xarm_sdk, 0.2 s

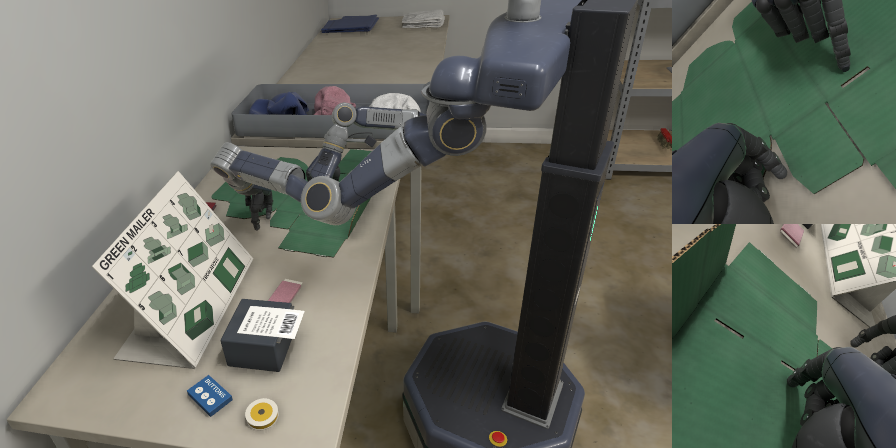R 508 44 14, 11 1 -99, -2 100 1, 67, tips 15 -10 124, 14 100 125, 6 43 69, -10 40 61, -21 39 55. L 605 215 19, -2 13 -99, -22 96 14, 33, tips 15 -13 124, 15 -80 125, 6 -44 74, -10 -40 66, -21 -39 60. Base. Camera -253 1123 812, 47 -69 -56, -85 -52 -8
right.set_servo_cartesian([508.1, 43.9, 14.0, 179.3, 6.1, -178.9])
right.set_gripper_position(590)
right.move_thumb(14.7, -9.9, 123.7)
right.move_index(14.3, 100.1, 125.2)
right.move_middle(6.2, 43.4, 69.0)
right.move_ring(-9.9, 40.1, 61.0)
right.move_little(-20.5, 38.8, 55.1)
left.set_servo_cartesian([604.6, 215.3, 19.3, 172.2, 0.6, -167.0])
left.set_gripper_position(296)
left.move_thumb(14.6, -13.2, 124.3)
left.move_index(15.0, -79.8, 125.4)
left.move_middle(6.1, -43.7, 74.3)
left.move_ring(-9.8, -40.5, 66.1)
left.move_little(-21.0, -38.8, 59.7)
base.move(0.0, 0.0, 0.0)

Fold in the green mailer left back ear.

right.set_servo_cartesian([507.4, 41.0, -7.4, 180.3, 5.2, -178.8])
right.set_gripper_position(457)
right.move_thumb(15.7, -2.9, 125.7)
right.move_index(15.3, 96.1, 126.2)
right.move_middle(6.2, 43.4, 66.0)
right.move_ring(-9.9, 41.1, 59.0)
right.move_little(-20.5, 39.8, 53.1)
left.set_servo_cartesian([596.7, 214.8, 17.8, 172.1, 0.4, -167.0])
left.move_thumb(14.7, -13.3, 124.3)
left.move_index(14.8, -80.2, 125.5)
left.move_middle(6.1, -43.7, 74.8)
left.move_ring(-9.9, -40.6, 65.9)
left.move_little(-21.6, -38.6, 59.6)
base.move(0.1, -0.1, 0.0)
